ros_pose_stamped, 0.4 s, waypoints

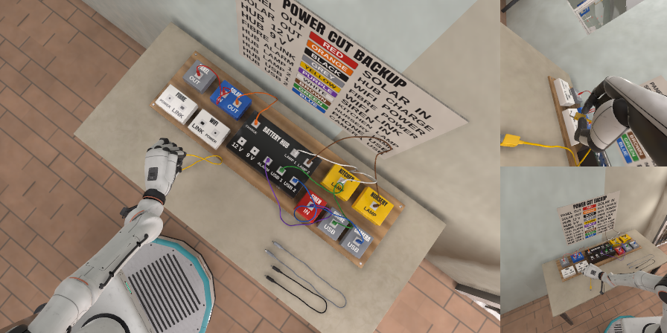R 548 404 128, 53 18 -83, 31 86 39, 1, tips 25 50 155, 26 81 157, 9 64 90, -14 61 79, -31 59 72. Base. Camera 651 96 1277, 7 13 -99, 86 -51 0
pose: {position: {x: 0.5482, y: 0.4036, z: 0.1281}, orientation: {x: 0.209, y: 0.932, z: 0.155, w: 0.252}}
gripper: {position: 0.0010}
thumb: {thumb_x: 0.0248, thumb_y: 0.0501, thumb_z: 0.1549}
index: {index_x: 0.0261, index_y: 0.0808, index_z: 0.1568}
middle: {middle_x: 0.0093, middle_y: 0.0640, middle_z: 0.0895}
ring: {ring_x: -0.0145, ring_y: 0.0612, ring_z: 0.0795}
little: {little_x: -0.0311, little_y: 0.0593, little_z: 0.0722}
base: {forward: 0.0000, left: 0.0000, turn_left: 0.000}

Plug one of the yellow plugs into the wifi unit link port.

pose: {position: {x: 0.6047, y: 0.4364, z: 0.1305}, orientation: {x: 0.042, y: 0.906, z: 0.138, w: 0.399}}
gripper: {position: 0.0000}
thumb: {thumb_x: 0.0254, thumb_y: 0.0586, thumb_z: 0.1508}
index: {index_x: 0.0271, index_y: 0.0725, index_z: 0.1524}
middle: {middle_x: 0.0093, middle_y: 0.0638, middle_z: 0.0902}
ring: {ring_x: -0.0149, ring_y: 0.0613, ring_z: 0.0793}
little: {little_x: -0.0301, little_y: 0.0590, little_z: 0.0731}
base: {forward: 0.0002, left: 0.0001, turn_left: 0.000}
